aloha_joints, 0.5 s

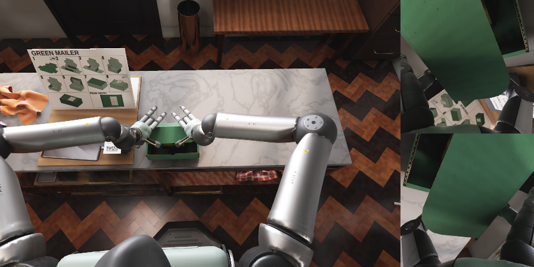R joints 95 32 -118 109 -44 -28 121, 586 -88 1001, 48 18 -86, 66 56 49, 51, tips 0 -35 131, 23 101 130, 0 34 132, -23 101 131. L joints 95 33 -117 110 -46 -29 123, 583 94 1003, 49 -17 -86, -68 54 -49, 51, tips 0 35 131, 23 -100 131, 0 -34 132, -23 -101 130. Torso joints 869. Base. Camera 156 -100 1940, 40 -2 -92, -4 -100 1
[1.656, 0.574, -2.046, 1.918, -0.804, -0.513, 2.150, 0.41, 0.000, 0.035, 0.131, 0.023, -0.100, 0.131, 0.000, -0.034, 0.132, -0.023, -0.101, 0.130, 1.660, 0.560, -2.061, 1.902, -0.774, -0.497, 2.120, 0.40, 0.000, -0.035, 0.131, 0.023, 0.101, 0.130, 0.000, 0.034, 0.132, -0.023, 0.101, 0.131, 0.869, 0.000, 0.000, 0.000]

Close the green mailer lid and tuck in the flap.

[1.443, 0.686, -2.243, 2.034, 0.017, -0.944, 1.478, 0.39, 0.000, 0.035, 0.131, 0.023, -0.103, 0.128, 0.000, -0.032, 0.132, -0.023, -0.103, 0.129, 1.443, 0.683, -2.240, 2.021, 0.029, -0.911, 1.455, 0.39, 0.000, -0.034, 0.131, 0.023, 0.102, 0.129, 0.000, 0.033, 0.132, -0.023, 0.104, 0.128, 0.871, 0.000, 0.000, 0.000]
